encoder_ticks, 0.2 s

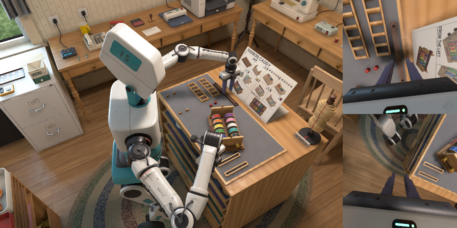R joints 80 64 -57 127 -78 112 117, 340 -271 193, 0 1 -100, 79 61 0, 32. L joints 96 36 -112 48 107 -79 122, 607 374 61, 0 0 -100, 93 38 0, 44. Torso joints 344. Base. Camera 174 -797 1212, 3 66 -75, 99 -11 -6
2963,2773,1405,3490,1163,3324,3374,32,3142,2454,768,2597,3260,1144,3439,44,344,0,0,2048

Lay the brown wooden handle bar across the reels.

2963,2773,1405,3489,1163,3324,3375,32,3133,2455,769,2601,3257,1153,3442,44,344,0,0,2048
